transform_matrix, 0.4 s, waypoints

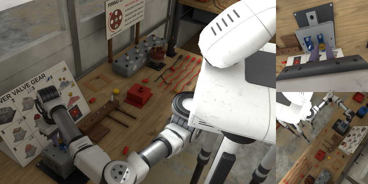R 697 148 167, -1 0 -100, 26 97 0, 21. Base. Camera 256 667 957, 20 -74 -64, -95 -30 5
matrix: -0.965 0.261 -0.008 0.697 0.261 0.965 0.000 0.148 0.008 -0.002 -1.000 0.167; gripper: 0.021
base: 0.000 0.000 0.000

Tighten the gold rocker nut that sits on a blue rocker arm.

matrix: -0.965 0.263 -0.007 0.697 0.263 0.965 0.000 0.148 0.007 -0.002 -1.000 0.167; gripper: 0.036
